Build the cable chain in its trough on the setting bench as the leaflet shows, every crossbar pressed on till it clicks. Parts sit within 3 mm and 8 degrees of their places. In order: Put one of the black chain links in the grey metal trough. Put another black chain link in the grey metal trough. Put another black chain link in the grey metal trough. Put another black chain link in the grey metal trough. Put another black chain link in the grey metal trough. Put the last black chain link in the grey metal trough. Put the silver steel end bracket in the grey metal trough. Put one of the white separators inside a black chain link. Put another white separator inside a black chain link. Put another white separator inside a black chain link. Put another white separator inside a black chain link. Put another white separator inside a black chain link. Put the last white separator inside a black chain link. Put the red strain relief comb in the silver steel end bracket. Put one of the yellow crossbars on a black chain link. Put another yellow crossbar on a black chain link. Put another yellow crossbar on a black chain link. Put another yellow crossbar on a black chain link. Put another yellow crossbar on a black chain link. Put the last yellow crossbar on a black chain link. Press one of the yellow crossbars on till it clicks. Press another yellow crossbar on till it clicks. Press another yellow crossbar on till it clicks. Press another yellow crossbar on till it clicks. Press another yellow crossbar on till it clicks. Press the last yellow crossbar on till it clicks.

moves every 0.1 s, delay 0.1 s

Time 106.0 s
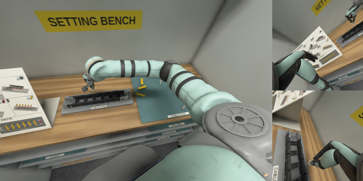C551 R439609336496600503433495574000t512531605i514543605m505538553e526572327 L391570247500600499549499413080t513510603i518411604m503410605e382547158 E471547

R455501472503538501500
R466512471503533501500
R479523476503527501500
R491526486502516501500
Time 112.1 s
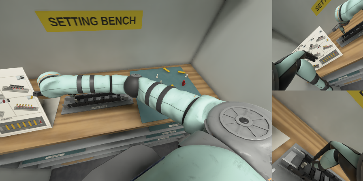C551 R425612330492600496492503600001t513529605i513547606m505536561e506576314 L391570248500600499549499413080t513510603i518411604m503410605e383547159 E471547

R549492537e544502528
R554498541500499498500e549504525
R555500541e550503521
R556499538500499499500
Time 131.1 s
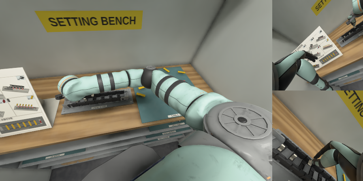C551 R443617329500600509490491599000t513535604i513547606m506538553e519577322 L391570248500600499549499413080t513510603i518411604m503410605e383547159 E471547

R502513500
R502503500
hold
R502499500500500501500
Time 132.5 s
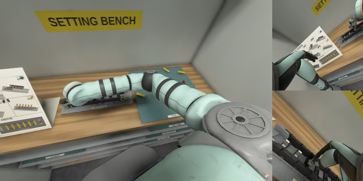C551 R444621330499600509489491599000t513534605i514546605m506538553e520579321 L391570248500600499549499413080t513510603i518411604m503410605e383547159 E471547

R501501498501502501500
R502503499502503502500
R502504499
R502503499
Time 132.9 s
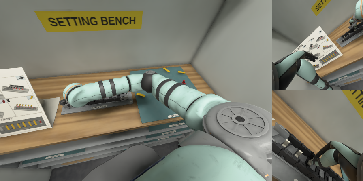C551 R444622329498599510493489599000t513534605i515546605m506538553e519581320 L391570248500600499549499413080t513510603i518411604m503410605e383547159 E471547

R501503500
R501503500
R502503500
R502502500
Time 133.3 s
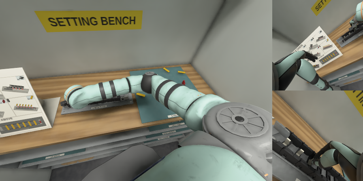C551 R444624329498599510493489599000t513534605i515546605m506538553e519581320 L391570248500600499549499413080t513510603i518411604m503410605e383547159 E471547

hold
R501499499
hold
hold
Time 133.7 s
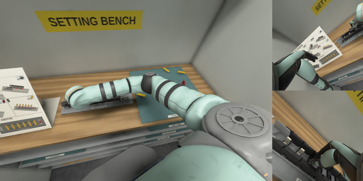C551 R444625329498599510493489599000t513534605i515546605m506538553e519582320 L391570248500600499549499413080t513510603i518411604m503410605e383547159 E471547

Rt501504499i500496499
R501498500t500499500i500499500
Ri500501500
Rt500498500i500501500
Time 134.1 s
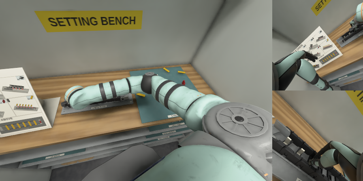C551 R444625329498599510493489599000t513532605i514547606m506538553e519581320 L391570248500600499549499413080t513510603i518411604m503410605e383547159 E471547

R502498499t500498500i500502500
Ri500502500
R501496500t500498500
R501493500m500500503
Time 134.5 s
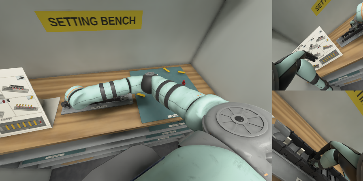C551 R444624329498599510493489599000t513530605i514549606m506538553e519581320 L391570248500600499549499413080t513510603i518411604m503410605e383547159 E471547

R502485500500499500500i499500500m500498506
R503476502500498500500m500499507
R507470512500495500500m500499504
R513470525499490499500m500499503
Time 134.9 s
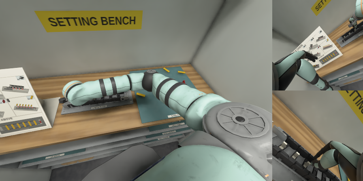C551 R444617331497599510490489599001t513530605i513549606m506536559e520579321 L391570248500600499549499413080t513510603i518411604m503410605e383547159 E471547

R520482540499486499500m500500502
R526493553499484500500
R528498558499483500500
R528499558499481500500m499501501
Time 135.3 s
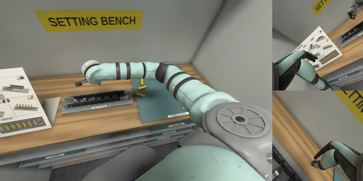C551 R454611353497600508466492594000t513530605i513549606m506536561e539572330 L391570248500600499549499413080t513510603i518411604m503410605e382547159 E471547

R530499557499479500500
R533498556499479500500m500500501
R539498552499478500500
R546499545499478500500
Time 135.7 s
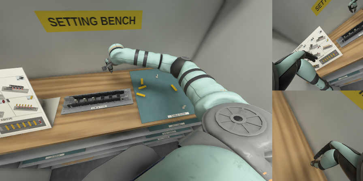C551 R469611377496600504437494577001t513530605i513549606m505537563e555568331 L391570247500600499549499413080t513510603i518411604m503410605e382547158 E471547

R553499536499478499500
R559499526499478499500
R562498514499478499500
R564498504500478499500
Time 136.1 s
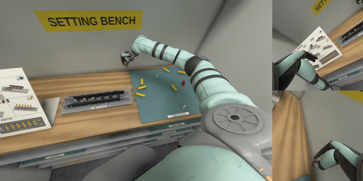C552 R490611389497600502417496556001t513530605i513549606m505536563e566566330 L391570247500600499549499413080t513510603i518411604m503410605e382547158 E471547

R564499496500478499500
R564500492499479498500
R564500491499481498500
R563500490499482498500
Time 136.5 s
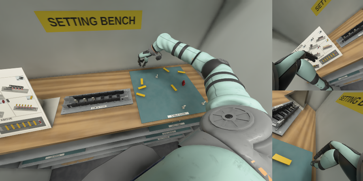C551 R522610387498600501403497524001t513530605i513549606m505536563e586565323 L391570247500600499549499413080t513510603i518411604m503410605e382547158 E471547

R558501490499484498500
R551503491499486498500
R534511494499490498500
R515517496499494498500
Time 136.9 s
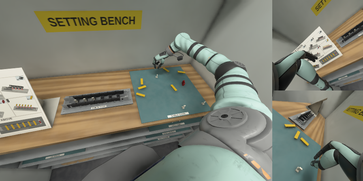C551 R542611384499600501400499505001t513530605i513549606m505536563e593564319 L391570248500600499549499413080t513510603i518411604m503410605e382547159 E471547

R505513497499497499500
hold
hold
hold
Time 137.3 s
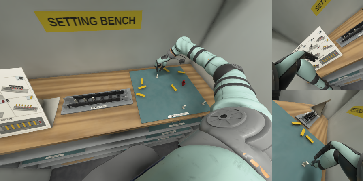C552 R544616384500600500400500501001t513530605i513549606m505536563e593566318 L391570248500600499549499413080t513510603i518411604m503410605e382547158 E471547

hold
hold
R499499499
hold
R499498499
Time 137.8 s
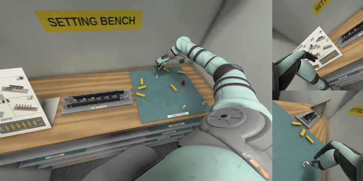C551 R544616384500600500400500501001t513530605i513549606m505536563e592566318 L391570248500600499549499413080t513510603i518411604m503410605e382547158 E471547

hold
hold
hold
R500500499500499500500t500496500i500504500
R501502499t500495500
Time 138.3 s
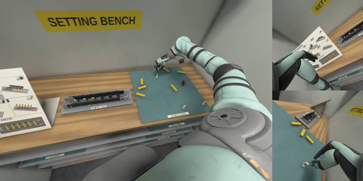C551 R544616384500600500400500501001t513530605i513549606m505536563e592566318 L391570248500600499549499413080t513510603i518411604m503410605e382547158 E471547

R501507499500499500500i499504500
R500513498
R500516498500499500500
R501516499
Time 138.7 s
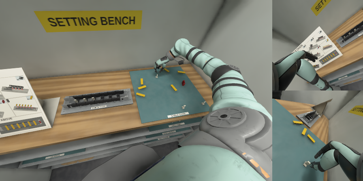C551 R544620384500600500400500500007t513525605i513553606m505536563e591569319 L391570248500600499549499413080t513510603i518411604m503410605e382547158 E471547

R501512499
R500507499
hold
R500499499
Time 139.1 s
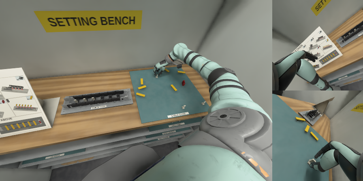C551 R544626384500600500400500499007t513525605i513553606m505536563e590572319 L391570248500600499549499413080t513510603i518411604m503410605e382547158 E471547

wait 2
Rt500507500i501493500
hold
Rt500507500i501493500
Rt500506499i501493499
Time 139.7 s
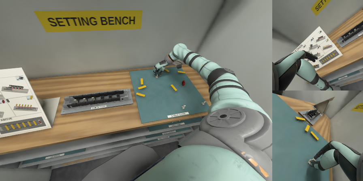C551 R544626384500600500400500499000t513530605i513548606m505536563e590572319 L391570248500600499549499413080t513510603i518411604m503410605e382547158 E471547

R500492499t500505499
R500480499t500505498i501494498m500500499
R498467499500504500500t501509496i502490496m500500497e509480500
R493455500500512500500t501509497
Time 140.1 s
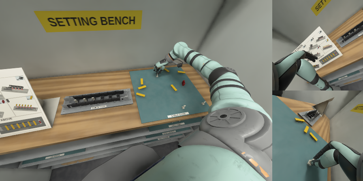C552 R544621384500600500400500500000t513532605i514545606m505536562e592567318 L391570247500600499549499413080t513510603i518411604m503410605e382547158 E471547

R478460503500520501500t501510497m500500497
R456479507500527502500t501509497m500500497
R440493510501531502500
R435498511501533502500
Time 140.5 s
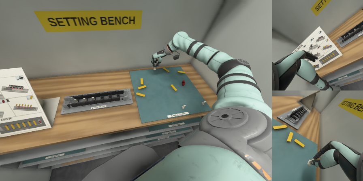C551 R533608386499600500404499528000t513533604i515545606m506537559e593561319 L391570248500600499549499413080t513510603i518411604m503410605e382547159 E471547

R435499510501532502500m500500497
R434498508502531502500
R435497501503529502500
R436498491503527502500t502509497m500500498
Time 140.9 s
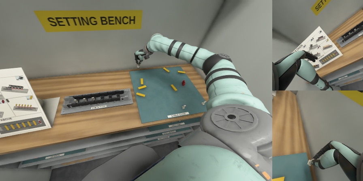C552 R505608390498600501428498570000t513533604i515545606m506537555e579561327 L391570247500600499549499413080t513510603i518411604m503410605e382547158 E471547

R440498477503525501500
R446498464503522500500
R455498453502519500500m500501499
R465499445502516501500
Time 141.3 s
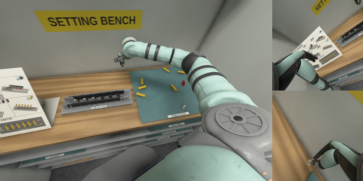C552 R476608379498600505463494593000t513533604i515545606m506537554e556564332 L391570247500600499549499413080t513510603i518411604m503410605e382547158 E471547

R472499441501514500500
R476499439500512500500
R476499438500509500500
R477499439500507499500
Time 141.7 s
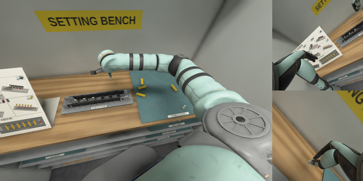C551 R463608353498600508482492598000t513533604i515545606m506538553e542568331 L391570247500600499549499413080t513510603i518411604m503410605e382547158 E471547

R480506447500505499500
R485520460500504499500
R492527476
R498526490
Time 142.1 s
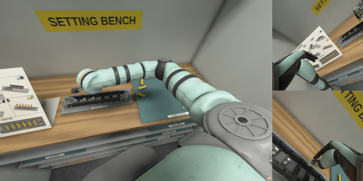C551 R455614333499600509489491599000t513533604i515545606m506538553e530572328 L391570247500600499549499413080t513510603i518411604m503410605e383547159 E471547

R502518498499500500500
R502507500
hold
hold
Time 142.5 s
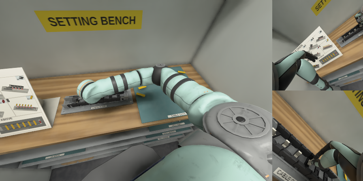C552 R455620332499600508489492599000t513533604i515545606m506538553e530575327 L391570247500600499549499413080t513510603i518411604m503410605e382547159 E471547

hold
R502500499501503501500
R503503499501505502500
R502504500501503502500
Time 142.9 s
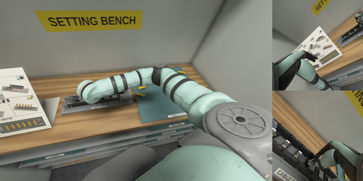C551 R455621332499600509492491599000t513533604i515545606m506538553e529576326 L391570247500600499549499413080t513510603i518411604m503410605e383547159 E471547

R502503500
R502503499t503509497
R501503499
R501503500
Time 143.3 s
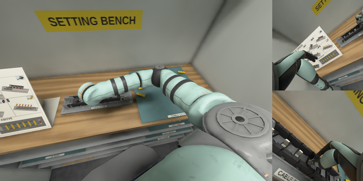C551 R455623332497600509494491599000t513533604i515545606m506538553e529577326 L391570247500600499549499413080t513510603i518411604m503410605e382547159 E471547

R501503500
hold
R501499500
hold
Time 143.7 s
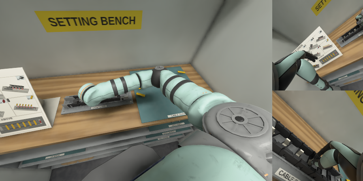C551 R455624332497599510494490599000t514533604i515545606m506538553e529578326 L391570248500600499549499413080t513510603i518411604m503410605e382547159 E471547

hold
hold
hold
hold
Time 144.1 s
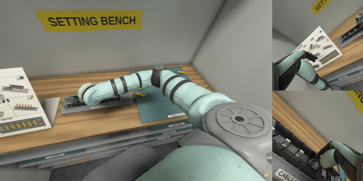C551 R455624332497600510494490599000t514533604i515545606m506538553e529578326 L391570248500600499549499413080t513510603i518411604m503410605e382547159 E471547

R502499499
R502497499
R502495500
R502495500
